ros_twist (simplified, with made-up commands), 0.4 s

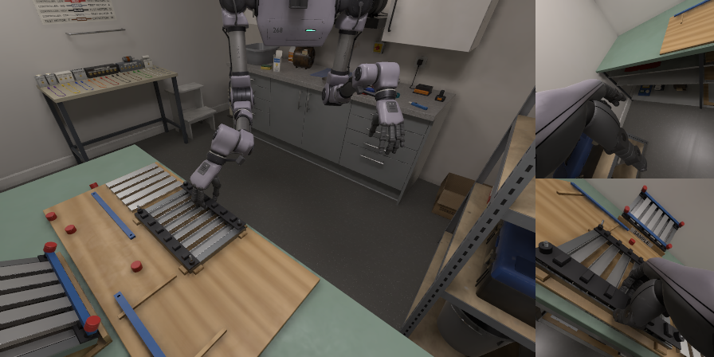R 507 -319 49, 2 0 -100, 71 -70 2, 29, tips 15 25 124, 22 69 125, 5 69 125, -12 43 56, -28 40 51. L 410 260 214, 0 0 -100, -100 0 0, 96, tips 15 12 123, 26 -105 124, 5 -106 125, -16 -106 122, -40 -102 103. Base. Camera 1172 -173 634, -80 6 -60, 6 100 2

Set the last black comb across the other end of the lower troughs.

right_twist: {linear: {x: -0.001, y: -0.001, z: -0.023}, angular: {x: 0.00, y: 0.00, z: 0.00}}
right_gripper: {position: 0.014}
right_thumb: {thumb_x: 0.000, thumb_y: 0.000, thumb_z: 0.000}
right_index: {index_x: 0.000, index_y: 0.000, index_z: 0.000}
right_middle: {middle_x: 0.000, middle_y: 0.000, middle_z: 0.000}
right_ring: {ring_x: 0.000, ring_y: 0.000, ring_z: 0.000}
right_little: {little_x: 0.000, little_y: 0.000, little_z: 0.000}
left_twist: {linear: {x: 0.000, y: 0.000, z: 0.000}, angular: {x: 0.00, y: 0.00, z: 0.00}}
left_gripper: {position: 0.096}
left_thumb: {thumb_x: 0.000, thumb_y: 0.000, thumb_z: 0.000}
left_index: {index_x: 0.000, index_y: 0.000, index_z: 0.000}
left_middle: {middle_x: 0.000, middle_y: 0.000, middle_z: 0.000}
left_ring: {ring_x: 0.000, ring_y: 0.000, ring_z: 0.000}
left_little: {little_x: 0.000, little_y: 0.000, little_z: 0.000}
cmd_vel: {linear: {x: 0.000, y: 0.000}, angular: {z: 0.000}}
